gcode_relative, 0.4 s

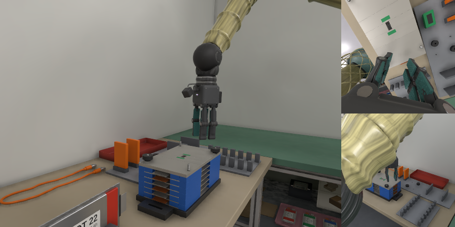R 686 -105 983, 0 0 -100, 55 -84 0, 40. Base. Camera 596 612 1130, 27 -96 -13, -96 -27 3

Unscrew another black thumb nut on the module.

G91 G1 X-32.9 Y15.6 Z-2.2 A-0.4 B-0.3 C-8.6 S39.9
